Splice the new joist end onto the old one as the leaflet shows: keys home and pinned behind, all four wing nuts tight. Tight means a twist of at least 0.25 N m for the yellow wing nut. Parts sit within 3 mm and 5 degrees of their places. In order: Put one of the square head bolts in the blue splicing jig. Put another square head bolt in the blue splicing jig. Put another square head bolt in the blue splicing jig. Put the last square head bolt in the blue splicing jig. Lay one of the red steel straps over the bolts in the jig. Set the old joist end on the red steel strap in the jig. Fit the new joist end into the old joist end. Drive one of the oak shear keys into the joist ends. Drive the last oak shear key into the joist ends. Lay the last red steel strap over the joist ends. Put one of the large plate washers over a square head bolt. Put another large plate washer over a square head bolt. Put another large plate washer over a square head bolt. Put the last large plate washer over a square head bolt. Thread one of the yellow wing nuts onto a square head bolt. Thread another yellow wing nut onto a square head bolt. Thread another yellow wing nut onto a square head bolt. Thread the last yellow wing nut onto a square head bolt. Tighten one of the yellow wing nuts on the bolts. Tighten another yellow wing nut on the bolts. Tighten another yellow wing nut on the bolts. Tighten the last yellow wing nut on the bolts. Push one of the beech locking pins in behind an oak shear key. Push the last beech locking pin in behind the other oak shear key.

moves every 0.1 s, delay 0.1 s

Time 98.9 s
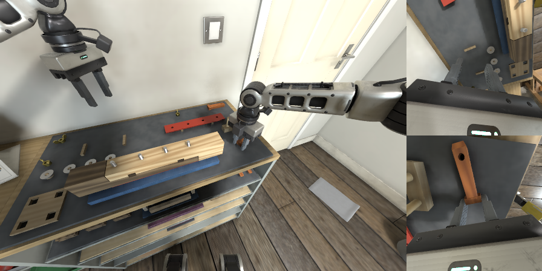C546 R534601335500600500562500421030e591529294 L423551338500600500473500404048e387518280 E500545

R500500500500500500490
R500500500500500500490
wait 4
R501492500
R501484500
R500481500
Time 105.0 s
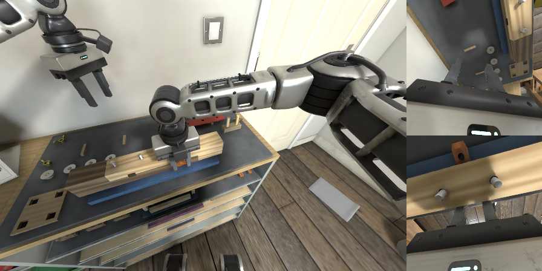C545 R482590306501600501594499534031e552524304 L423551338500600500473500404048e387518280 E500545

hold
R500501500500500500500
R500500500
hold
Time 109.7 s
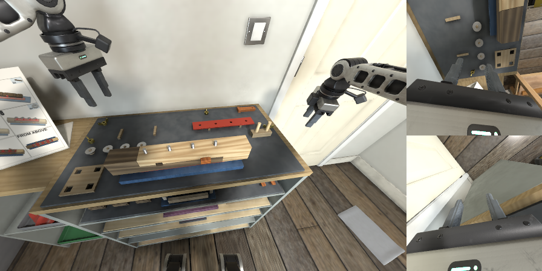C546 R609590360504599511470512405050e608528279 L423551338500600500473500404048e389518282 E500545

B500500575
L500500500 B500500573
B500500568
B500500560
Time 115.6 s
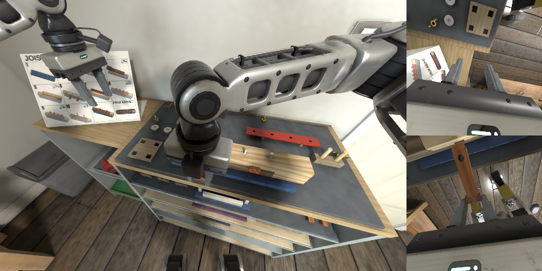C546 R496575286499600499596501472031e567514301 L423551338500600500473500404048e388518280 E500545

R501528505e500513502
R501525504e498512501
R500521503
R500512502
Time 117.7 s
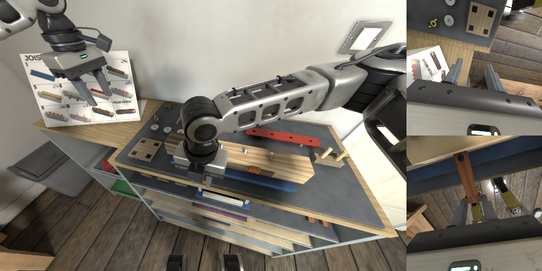C546 R497588292499600500596501472031e568522302 L423551338500600500473500404048e388518280 E500545

R506501518
R508501524501501499500
R509500526
R508500524
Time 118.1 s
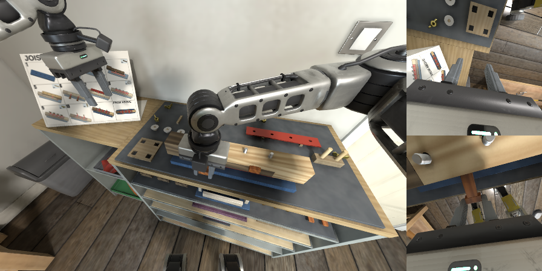C546 R499588299499600500596501472031e570522302 L423551338500600500473500404048e388518280 E500545

R507500520
R505500515
R504500511
R502500506
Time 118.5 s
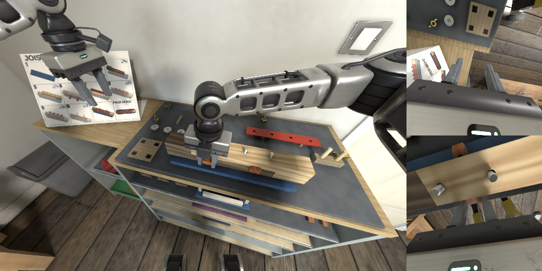C546 R502588307499600500596501472031e573523301 L423551338500600500473500404048e388518280 E500545

hold
hold
R501500500501500500519
hold
hold
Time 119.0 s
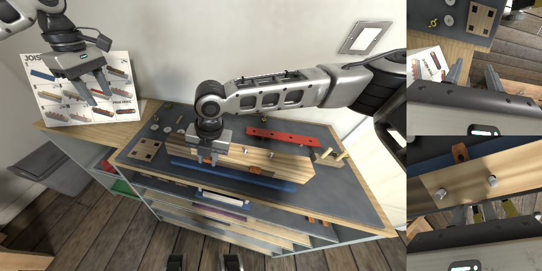C546 R502588308499600501596501472032e573523301 L423551338500600500473500404048e388518280 E500545

hold
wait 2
R498486498e500489499
R499472497500501500500e500482498
R506459499500506500500e507478495
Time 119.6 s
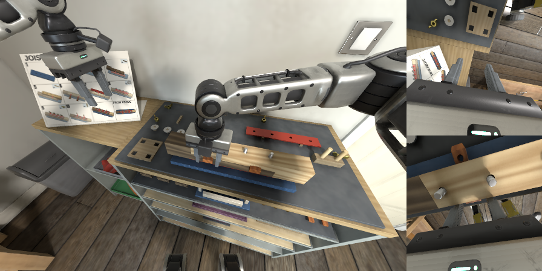C546 R502586308499600501596501472050e573521301 L423551338500600500473500404048e387518280 E500545

R518456503499512500500e518479491
R536471514499521500500e532487486
R552491524499529500514e543497481
R559504530499533500500
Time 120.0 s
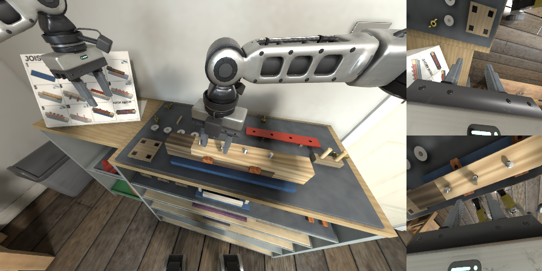C545 R510571310499600501589501455050e581513297 L423551338500600500473500404048e388518280 E500545

R559508532500534500500
R559509532500534499500
R559508531500534499500e528506480
R558509531500534499500e523505482
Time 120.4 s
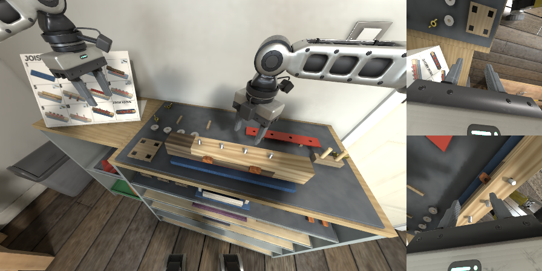C546 R535573323499600501556501417064e598516288 L423551338500600500473500404048e387518280 E500545

R557509531500534500500e518506485
R559510532500534500500e513507489
R560510533500533499500e508506493
R554517528500529499500e505508496
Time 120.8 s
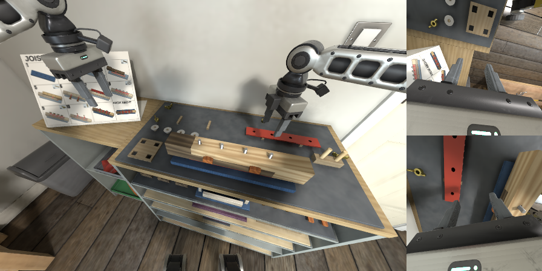C546 R560577336500600500508500400064e607519281 L423551338500600500473500404048e387518280 E500545

R543524521500524499500e502509499
R525527512500514500500
R508525505501505500500
R499515501
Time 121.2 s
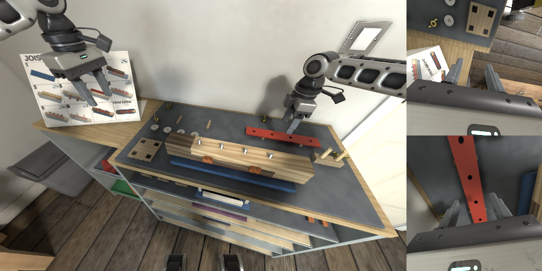C546 R579586345500600499474499404064e608523280 L423551338500600500473500404048e387518280 E500545

R498505500
hold
hold
R500500500
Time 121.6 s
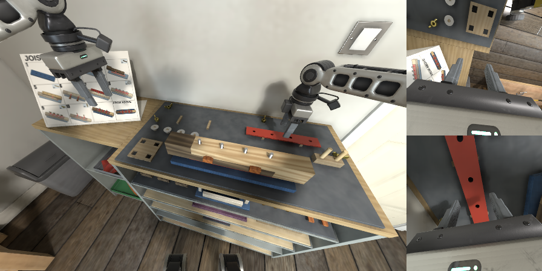C546 R579590346500600500473500404064e608524280 L423551338500600500473500404048e387518280 E500545

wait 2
R500509500
R500518500
R500521499
R500518499
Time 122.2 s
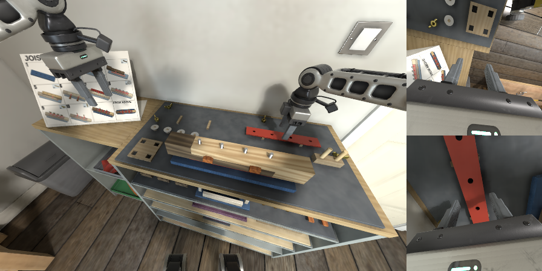C545 R579593346500600500473500404064e608526281 L423551338500600500473500404048e387518280 E500545

R500511499
hold
hold
R500500500500500500460
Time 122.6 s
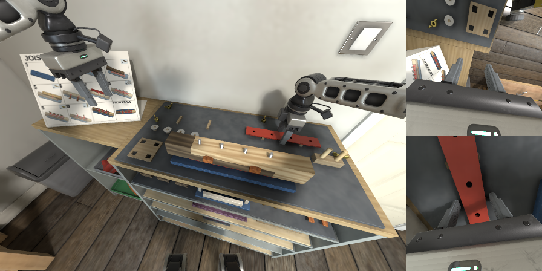C546 R579598345500600500473500404064e607528281 L423551338500600500473500404048e387518280 E500545

R500500500500500500460
R500500500499500500460
R500500500500500500490
R500500500500500500490
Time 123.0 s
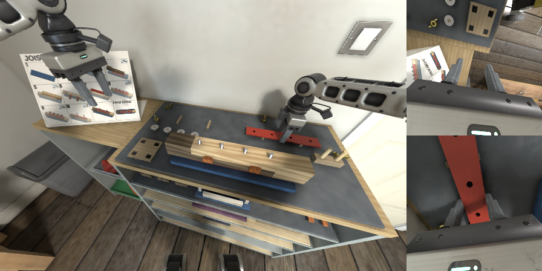C546 R579598345500600500473500404047e607528281 L423551338500600500473500404048e387518280 E500545

R500500500500500500490
hold
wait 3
R501491499
R501483499
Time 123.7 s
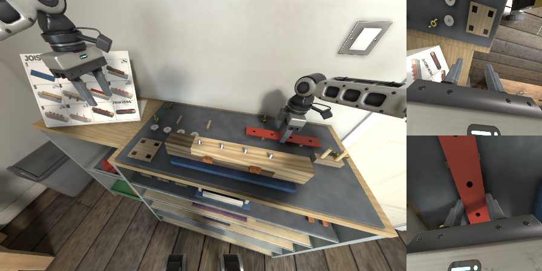C546 R579598345500600500473500404047e607528281 L423551338500600500473500404048e387518280 E500545

R500478500
R499479500
R499486500
hold
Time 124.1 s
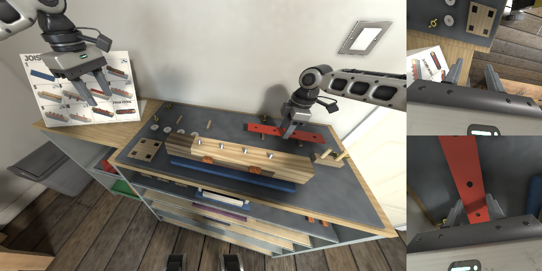C546 R579591345500600500473500404047e608526280 L423551338500600500473500404048e387518280 E500545

R500498500
hold
R500496500
R496486498
R489476494e500487499
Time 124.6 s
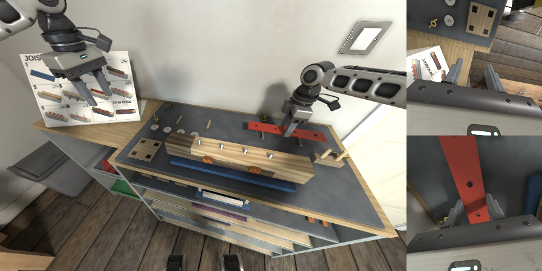C546 R579590345500600500473500404047e608525280 L423551338500600500473500404048e387518280 E500545

R473472485
R456474476
R446476470
R442478468499499500500
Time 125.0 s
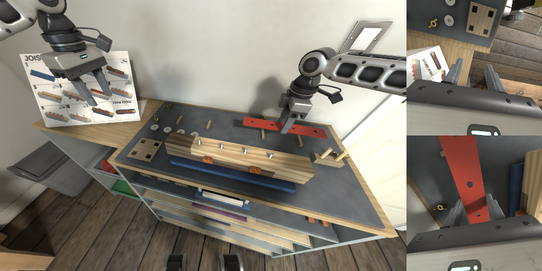C546 R568580339500600500473500404047e608520279 L423551338500600500473500404048e387518280 E500545

R442479469e484486513
R443479470e480484515
R443481469e476486517
R445485468e474487517
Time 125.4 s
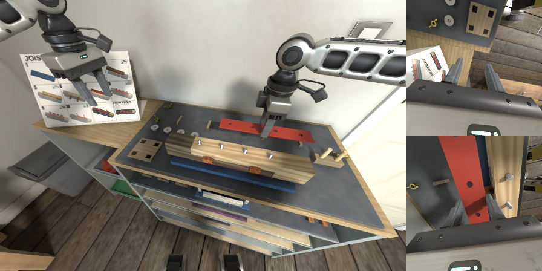C546 R544571326501600500474500404047e602515284 L423551338500600500473500404048e387518280 E500545

R452492472499500501500e474490516
R462500479e476495514
R479511488e486502509
R493518494e496507504
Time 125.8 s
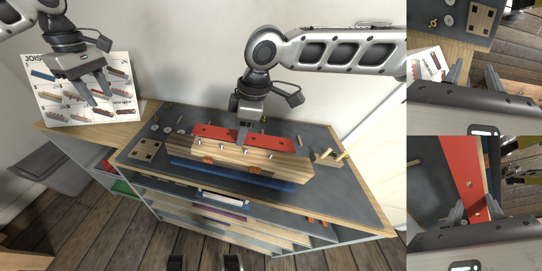C546 R523568315500600499473499404047e591511291 L423551338500600500473500404048e387518280 E500545

R500514498
hold
hold
hold
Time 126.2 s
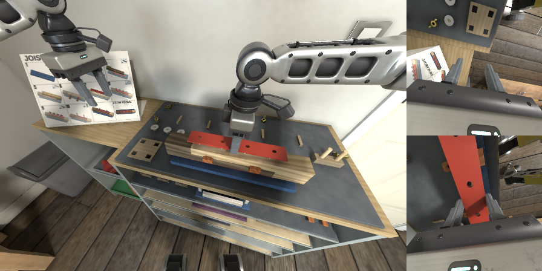C546 R522574313500600499474499404047e590513292 L423551338500600500473500404048e387518280 E500545

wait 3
R499502501
R499505502501500500500
R499506502
R500505500
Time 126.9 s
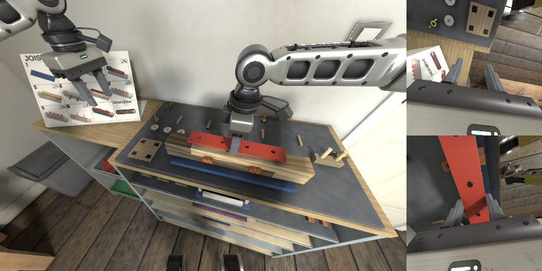C546 R521575314500600499474499404047e590514293 L423551338500600500473500404048e387518280 E500545

R500503500
hold
hold
hold
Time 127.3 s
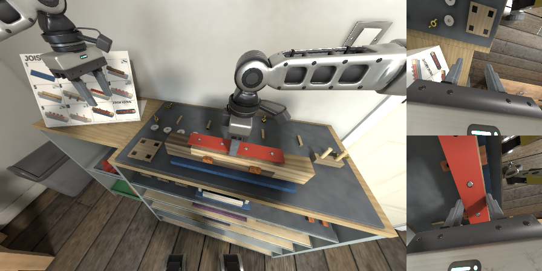C546 R521577314500600499474499404047e590515293 L423551338500600500473500404048e387518280 E500545

R500503499
R500507498
R500506498
hold
hold
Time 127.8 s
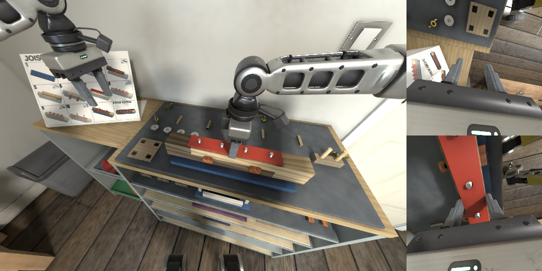C546 R521580313500600499473499404047e590516293 L423551338500600500473500404048e387518280 E500545

hold
R500500500
R500501499
hold
R500500499
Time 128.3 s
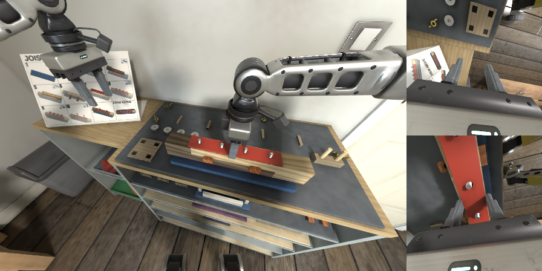C546 R521580314500600500473500404047e590516293 L423551338500600500473500404048e387518280 E500545

hold
hold
R500502499499500500516
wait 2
R500500501
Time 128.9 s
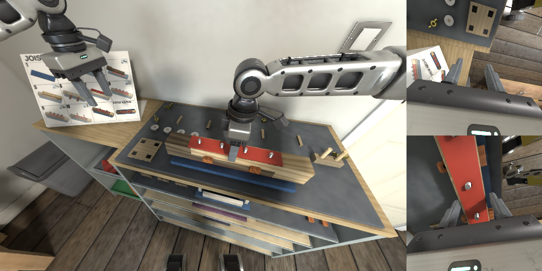C545 R521580313500600500474500404063e590516293 L423551338500600500473500404048e387518280 E500545

hold
hold
R500500500
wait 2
R498487501
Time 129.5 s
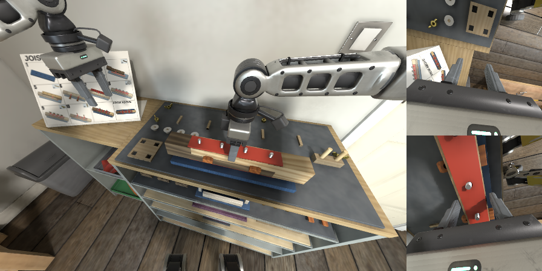C546 R521580313500600499473499404063e590516293 L423551338500600500473500404048e387518280 E500545

R494474505
R482472519
R470481533500500500484e465490514
R461496543e452497518
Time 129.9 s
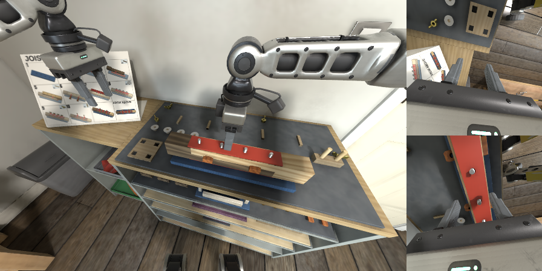C545 R516571319500600499473499404063e586513295 L423551338500600500473500404048e387518280 E500545

R457509546
R457518545501500500500
R459521542
R467529535
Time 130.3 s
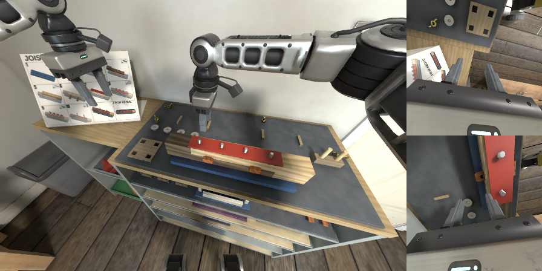C546 R498575338500600499473499404047e564515302 L423551338500600500473500404048e387518280 E500545

R477536527
R488536516
R496529507
R500517502e498505500
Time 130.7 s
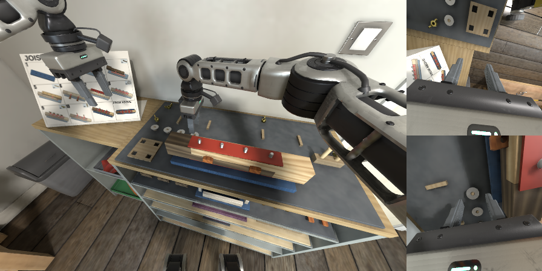C546 R490589348500600499473499404047e547525304 L423551338500600500473500404048e388518280 E500545

R500506500
hold
hold
hold
R500509502
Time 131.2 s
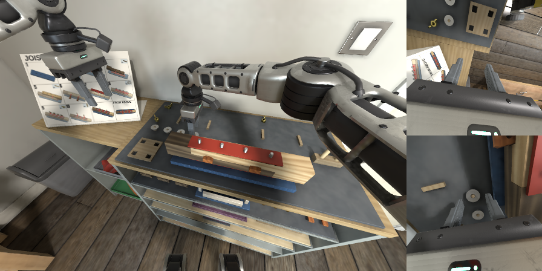C546 R490591348500600500473500404047e546526304 L423551338500600500473500404048e387518280 E500545

R500517503
R500519502500500499500
R501515501
R500509500
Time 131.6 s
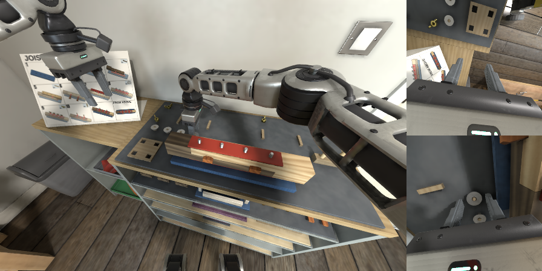C546 R490597349500600500473500404047e545530303 L423551338500600500473500404048e387518280 E500545

hold
hold
R500500500500501500460
R500500500500501500460
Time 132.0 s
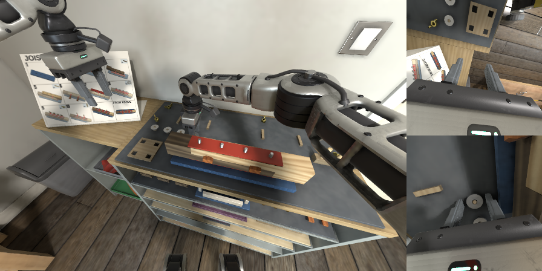C546 R490599349501600500473500404047e544531303 L423551338500600500473500404048e387518280 E500545

R500500500500500500467
R500500500
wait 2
R500493500
R500486499
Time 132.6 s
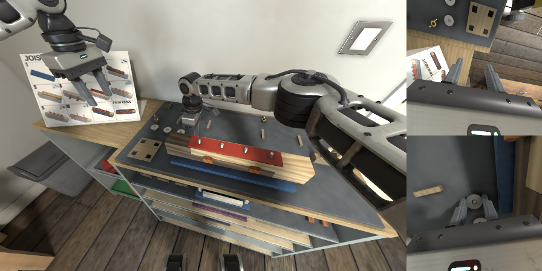C546 R490599349501600500473500404033e544531303 L423551338500600500473500404048e387518280 E500545

R500483499
R500486499
R500491500
hold
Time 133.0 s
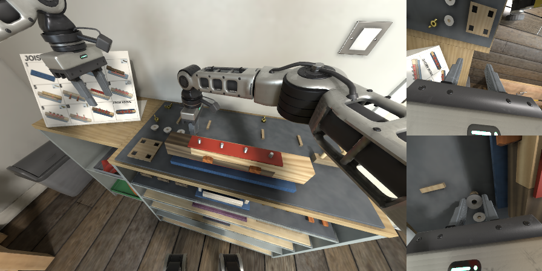C545 R490593348501600500473500404033e545528304 L423551338500600500473500404048e387518280 E500545

hold
hold
hold
R502488500
R506474497
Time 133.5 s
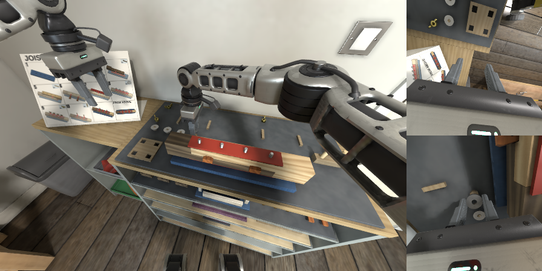C546 R490592348501600500473500404033e545527304 L423551338500600500473500404048e387518280 E500545

R517465488e528476500
R530464476e545471498
R542472468
R549482463
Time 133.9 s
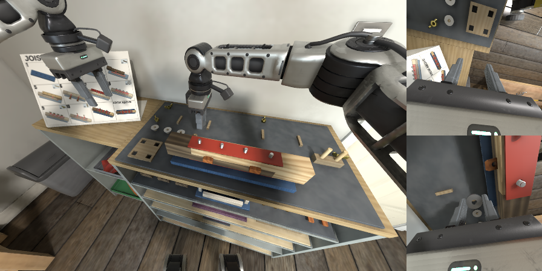C546 R499578342501600501473501404033e557519303 L423551338500600500473500404048e387518280 E500545

R551487461
R551486460e559489477
R552484461e556489472
R553484462e554492467
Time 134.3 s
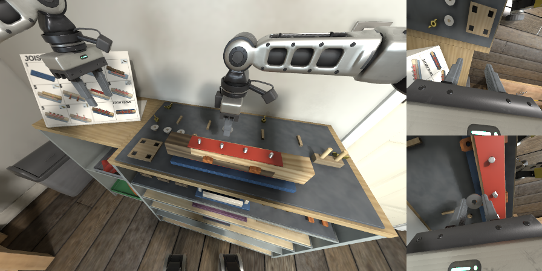C546 R521571325500600501473501404033e583513296 L423551338500600500473500404048e387518280 E500545

R552487463
R550492465
R541501472
R530509479499499500500
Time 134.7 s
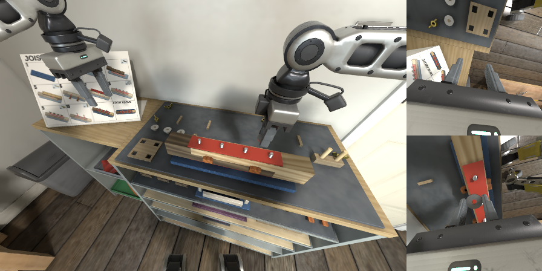C545 R542566310500600501473501404033e605512281 L423551338500600500473500404048e387518280 E500545

R516517489
R505520497
R500514501
hold
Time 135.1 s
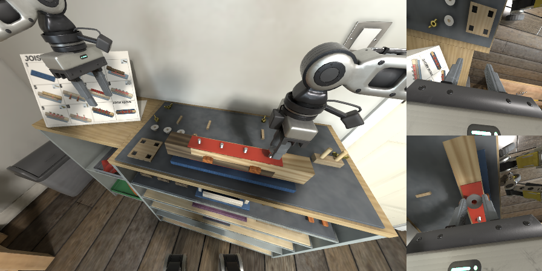C546 R548573306500600500474500404033e612516273 L423551338500600500473500404048e387518280 E500545

hold
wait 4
R500503501
R500506502500501500500
R500508501
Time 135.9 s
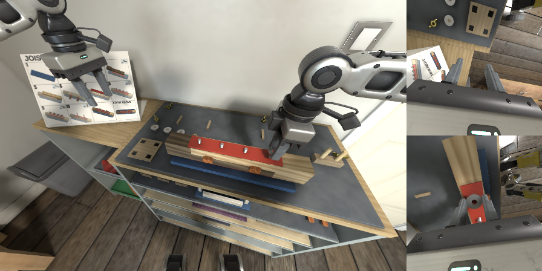C545 R548574306500600500474500404033e612517274 L423551338500600500473500404048e387518280 E500545

R500507501
R501507500
R501507500
hold
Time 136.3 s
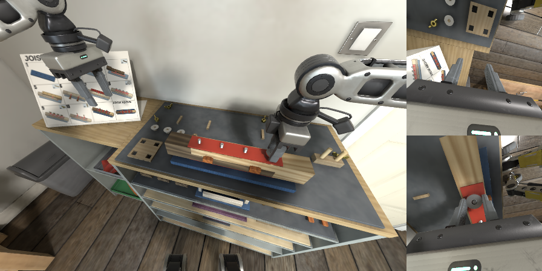C546 R548577307500600500473500404033e612518274 L423551338500600500473500404048e387518280 E500545

hold
hold
R500500500500500500515
R500500500500500500513
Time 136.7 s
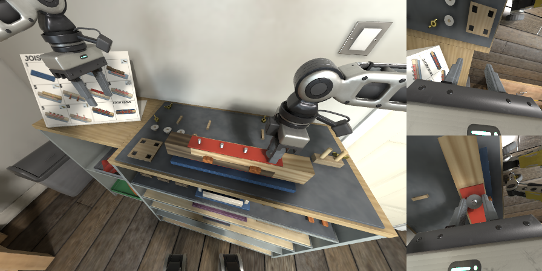C546 R548578307500600500473500404033e612519274 L423551338500600500473500404048e387518280 E500545

hold
hold
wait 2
R500491501500499500500e500494499 L507495502
R500480504500497500500e499489499 L515493504e509491508
